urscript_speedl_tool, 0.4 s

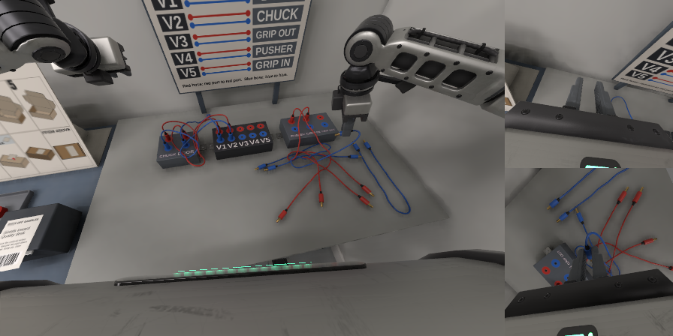R 258 333 339, 25 97 -6, -21 0 -98, 12. L -330 221 427, -18 64 74, 97 0 23, 23. Base. Head -3 57. Camera 461, 0 84 54, 100 0 0

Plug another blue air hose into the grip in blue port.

speedl(in_tool([-0.017, -0.036, -0.023, 0.37, 0.35, -1.00]), a=5) # right
rq_move(255) # right
speedl(in_tool([0.000, 0.000, 0.000, 0.00, 0.00, 0.00]), a=5) # left
rq_move(202) # left
set_base([0.000, 0.000, 0.000])
set_head([0.00, 0.00])
